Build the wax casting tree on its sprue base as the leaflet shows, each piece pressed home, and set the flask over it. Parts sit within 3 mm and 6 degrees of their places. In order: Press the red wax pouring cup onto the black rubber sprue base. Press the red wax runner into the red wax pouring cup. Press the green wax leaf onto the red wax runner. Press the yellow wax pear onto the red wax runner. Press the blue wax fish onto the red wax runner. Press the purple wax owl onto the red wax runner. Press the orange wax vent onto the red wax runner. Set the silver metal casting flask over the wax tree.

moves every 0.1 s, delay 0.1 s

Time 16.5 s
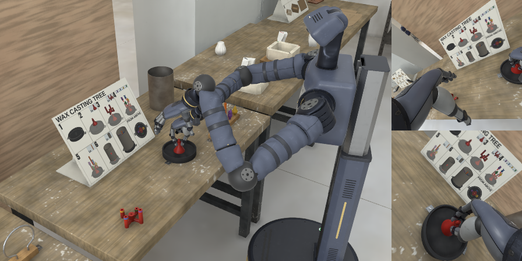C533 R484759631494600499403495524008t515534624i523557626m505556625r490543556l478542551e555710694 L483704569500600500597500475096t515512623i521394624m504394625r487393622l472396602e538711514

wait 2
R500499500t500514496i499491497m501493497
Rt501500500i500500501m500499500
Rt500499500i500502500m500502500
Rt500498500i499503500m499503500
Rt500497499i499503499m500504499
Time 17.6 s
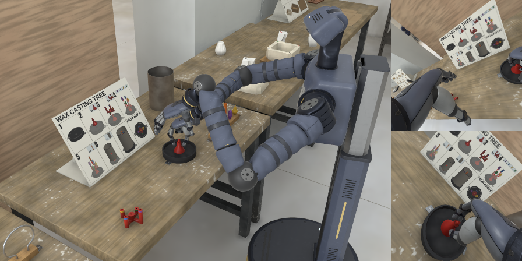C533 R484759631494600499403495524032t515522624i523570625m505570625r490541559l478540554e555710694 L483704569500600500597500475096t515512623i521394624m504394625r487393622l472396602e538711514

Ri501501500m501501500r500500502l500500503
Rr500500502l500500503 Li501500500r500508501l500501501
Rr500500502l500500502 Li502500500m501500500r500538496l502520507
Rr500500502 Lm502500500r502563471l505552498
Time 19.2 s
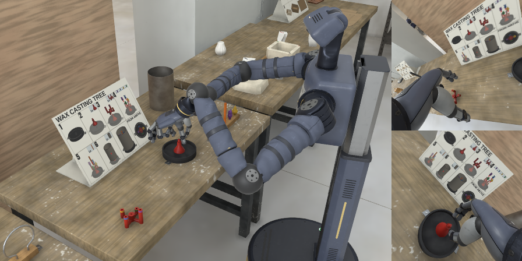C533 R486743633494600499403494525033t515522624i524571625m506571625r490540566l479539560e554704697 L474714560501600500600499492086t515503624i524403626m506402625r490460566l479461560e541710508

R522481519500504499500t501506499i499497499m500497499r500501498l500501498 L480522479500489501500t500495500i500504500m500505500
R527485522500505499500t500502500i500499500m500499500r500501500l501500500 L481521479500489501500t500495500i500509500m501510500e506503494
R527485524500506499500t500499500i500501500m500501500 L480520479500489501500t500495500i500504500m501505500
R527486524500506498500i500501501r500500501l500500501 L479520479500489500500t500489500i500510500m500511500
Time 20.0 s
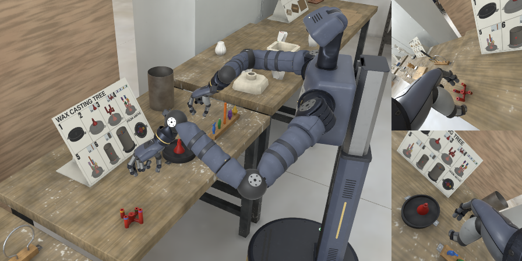C533 R509731654497600500409497541032t515523624i523570626m506571625r490541566l478539560e563696717 L456733541501600500597499524058t515489624i524416626m506417625r490459566l479460560e544714507

R527497527500506498500m500499500 L480522479500489500500m500512500
R526500528500506498500e520491524 L480523480499490501500t500490500i500512500m500511500
R526500528500506498500 L481524480499491501500t500497500i500506500m500505500
R524499526500505498500t500501500i500498499e521491521 L485525483500493501500t500497500i500505500m500503500
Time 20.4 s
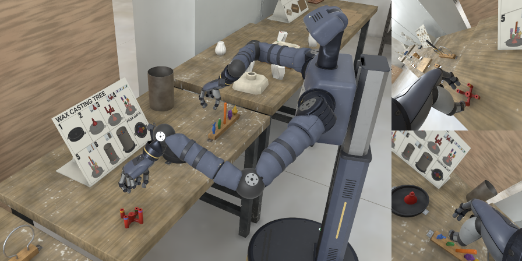C533 R520731664498600500413499549031t515523624i523570626m506570625r490541566l478539560e572692727 L448742533501600500593499537035t515479625i524428626m506429625r490459566l479461560e542716511

R522500523500504499500t500506499i500496499m500498499r500500499l500500499e520487518 L490525488t500499499i500503499m500502499
R518501519500504499500t500501500i500499500m500499500r500499500l501500500 L494522494t500491498i499507498m500506498r500500498l500500498
R514501514500503499500t500505499i500497499m500497499r500500499l501500499 L498516498t500498500i500501500m500501500r500501500l500500499
R508500509500502499500t500497501i500502501m500501501r500500501l500500501 L500510500t500496500i500502500m500501500r500500499
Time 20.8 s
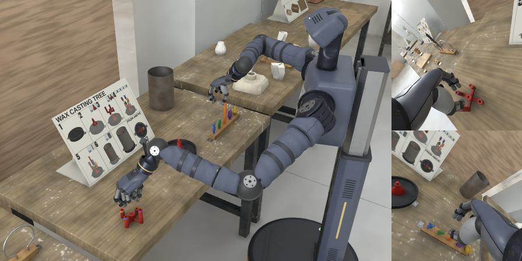C533 R528731674500600499416500554025t515527623i523567625m506568624r490540565l479539559e580688735 L445752529500600500592500540026t515474624i523433625m506433624r490460565l478461559e542719512

R504500504 Lt500503501i500497501m500497501r500500501
Li500498500l501500501
Ri500501500 L500500500
hold
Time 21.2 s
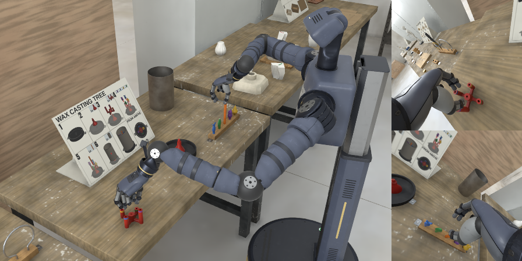C533 R529731674500600500416500554030t515524624i523569626m506569625r490540566l478539560e581688735 L445753529500600500592500540030t515476624i523431625m506431625r490460566l479461560e543720512

L500503501
L500509501500501499500
L500513501
L499513500
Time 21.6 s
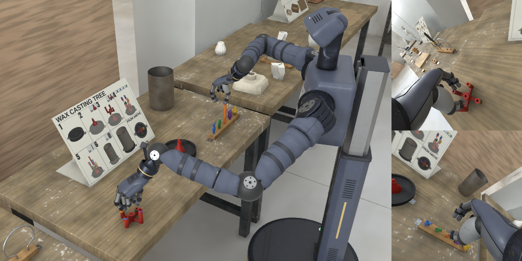C533 R529731674500600500416500554031t515524624i523570626m506569625r490540566l478539560e581688735 L445757530501600500592499539030t515476624i523431625m506431625r490460566l479461560e543721513

L500512500
R500500500 L501512500
L500512501
L500511501
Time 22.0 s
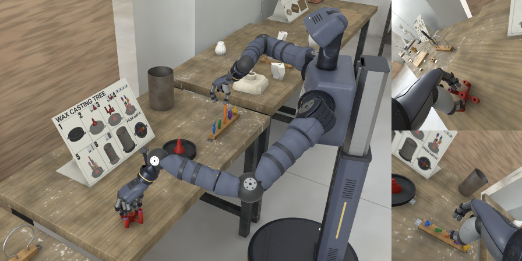C533 R529731674500600500416500554031t515524624i523570626m506569625r490540566l478539560e581688735 L445761530501600500592499539030t515476624i523431625m506431625r490460566l479461560e544723513

L500512500
L500512499
L500509499
L500504500
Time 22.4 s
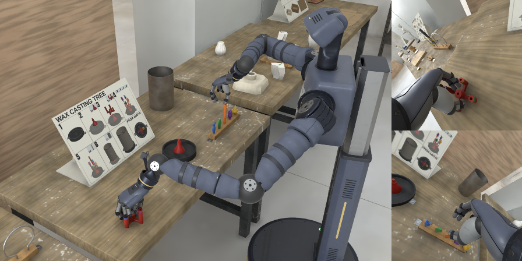C533 R529731674500600500416500554031t515524624i523570626m506569625r490540566l478539560e581688735 L445766529501600500592499539030t515476624i523431625m506431625r490460566l479461560e544724514

hold
hold
Lt500496500i500503500m500504500
Lt500495500i500504500
Lt500495500i500504500m500505500
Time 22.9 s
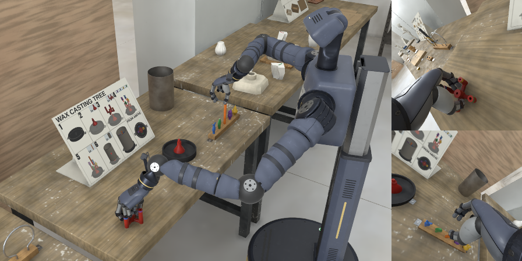C533 R529731674500600500416500554031t515524624i523570626m506569625r490540566l478539560e581688735 L445767530501600500592499539027t515474624i524432625m506432625r490460566l479461560e544724514

Lt500496500i500504500m500505500
Lt500496500i500504500m500505500
Lt500496500i500504500m500505500
Lt500501500i500504500m499500500
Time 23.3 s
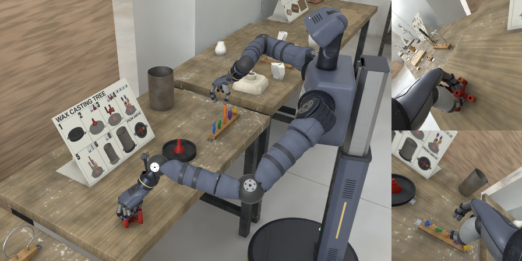C533 R529731674500600500416500554031t515524624i523570626m506569625r490540566l478539560e581688735 L445767530501600500592499539017t515470625i524437625m506438625r490460566l479461560e544724514

Li500505500m500499500
Lt500494499i500502500m500503499
Lt501482495i499505498m500508497r500500497l500500498
Lt502480494m500509496
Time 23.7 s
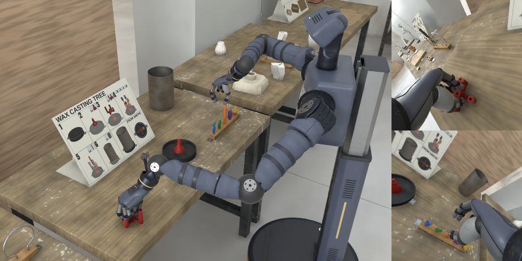C533 R529731674500600500416500554031t515524624i523570626m506569625r490540566l478539560e581688735 L445767530501600500592499539016t515470625i524440626m506439625r490460566l479461560e544724514

L500499500t501483495i499506498m500508497r500500497l501500497
L500494500t501482494i499508497m499510496r500500497l501499497
L501488500t501481493r500500497
L501480500m499511495r500500497l500500498
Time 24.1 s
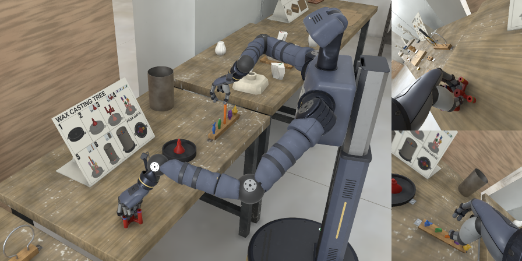C533 R529731674500600500416500554031t515524624i523570626m506569625r490540566l478539560e581688735 L445765530501600500592499539013t515467624i524440625m506439625r490460562l479460556e544724514

L501474502500502500500i498508497r500500497l500500498e498488496
L504475511500508500500l500500498
L508479521500513500500t502482494r500499497l500499498
L511483527500515500500
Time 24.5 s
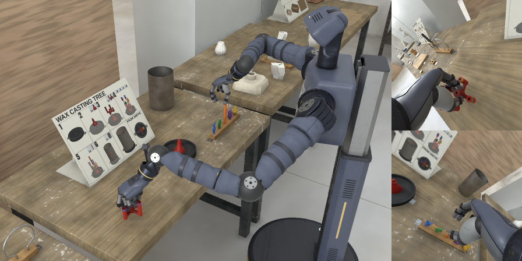C533 R529731674500600500416500554031t515524624i523570626m506569625r490540566l478539560e581688735 L446755533500600500595500531013t515467624i523440625m506439625r490460559l479460554e544720512

L513485530500516500500
L513487530500516500500r500499499l500499498
L512487529501516499500
L512488529501516499500r499499499
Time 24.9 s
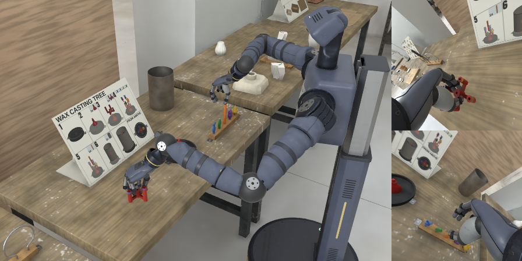C533 R529731674500600500416500554031t515524624i523570626m506569625r490540566l478539560e581688735 L452748546500600499600500508013t515467624i523440625m506439625r490458557l478459552e545719510

L512488529500516500500t502480493m500511495r499499499
L513487529500516500500t501482493
L513487529500516500500r500499499
L513491530501516500500
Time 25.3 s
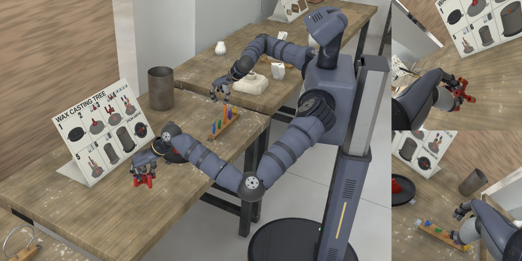C533 R529731674500600500416500554031t515524624i523570626m506569625r490540566l478539560e581688735 L457743559500600499599500483013t515467624i523440625m506439625r490458556l478458551e544719511

L513495532501516499500
L512498532500516499500
L512499531500517500500
L512500531501516500500
